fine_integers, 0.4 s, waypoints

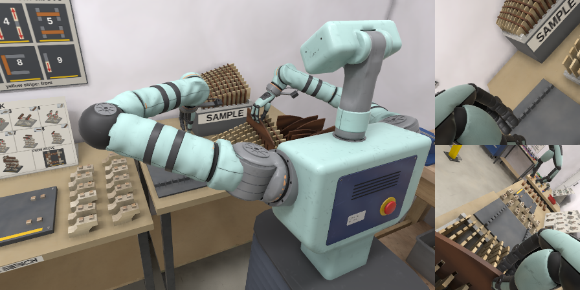R 524 -85 173, 1 1 -100, 0 100 1, 2, tips 12 32 105, 18 46 105, 3 47 106. L 461 242 221, 1 0 -100, -100 0 -1, 12, tips 13 -27 105, 18 -51 105, 3 -52 105. Base. Camera -317 493 658, 77 -36 -52, -40 -91 4
52409,-8545,17293,17,31301,217,177,1204,3196,10508,1771,4614,10534,312,4652,10566,46134,24183,22102,-22178,22197,-93,1181,1297,-2713,10498,1825,-5132,10499,311,-5176,10524,0,0,0

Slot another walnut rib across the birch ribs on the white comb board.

52398,-8427,16793,33,31327,342,46,1307,4100,10213,1730,4068,10329,357,4258,10461,46140,24184,22190,-22242,22035,-72,1213,1218,-2768,10501,1825,-5137,10498,303,-5208,10550,1,-55,-1
